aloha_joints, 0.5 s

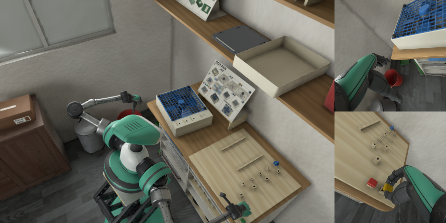R joints 103 120 -89 108 93 -51 -3, 388 -590 844, 1 0 -100, 99 -17 1, 17, tips 15 31 124, 24 63 125, 7 63 125, -10 42 57, -22 41 51. L joints 71 135 -43 143 91 -57 52, 365 405 946, 0 1 -100, -90 -43 -1, 96, tips 15 12 123, 21 -106 124, 4 -106 125, -13 -107 122, -28 -104 102. Torso joints 137. Base. Camera -241 -705 2271, 42 52 -74, 77 -64 -1
[1.234, 2.354, -0.746, 2.504, 1.593, -0.987, 0.916, 1.00, 0.015, 0.012, 0.123, 0.021, -0.106, 0.124, 0.004, -0.106, 0.125, -0.013, -0.107, 0.122, -0.028, -0.104, 0.102, 1.790, 2.093, -1.546, 1.878, 1.631, -0.890, -0.061, 0.18, 0.015, 0.031, 0.124, 0.024, 0.063, 0.125, 0.007, 0.063, 0.125, -0.010, 0.042, 0.057, -0.022, 0.041, 0.051, 0.137, 0.000, 0.000, 0.000]

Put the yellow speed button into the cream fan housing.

[1.226, 2.349, -0.752, 2.504, 1.582, -0.982, 0.923, 1.00, 0.015, 0.012, 0.123, 0.021, -0.106, 0.124, 0.004, -0.106, 0.125, -0.013, -0.107, 0.122, -0.028, -0.104, 0.102, 1.831, 2.042, -1.289, 1.936, 1.631, -1.174, 0.080, 0.02, 0.017, 0.047, 0.119, 0.023, 0.054, 0.123, 0.006, 0.055, 0.122, -0.011, 0.042, 0.056, -0.021, 0.041, 0.052, 0.139, 0.000, 0.000, 0.000]
